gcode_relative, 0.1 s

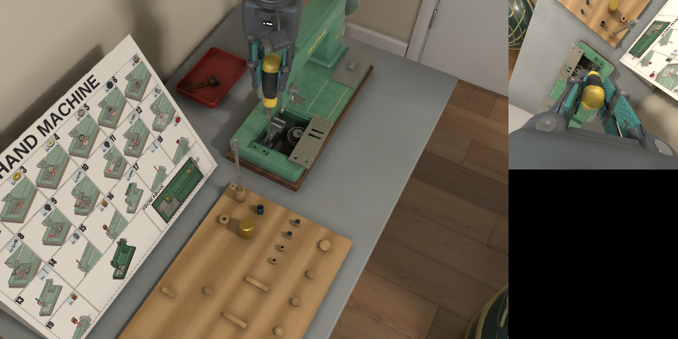R 887 11 232, 0 1 -100, 100 10 0, 28. Base. Camera 727 605 840, 17 -54 -82, -96 -29 -1

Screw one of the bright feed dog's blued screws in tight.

G91 G1 X0.1 Y-0.3 Z-1.0 A0.4 B0.2 C-11.6 S0.0
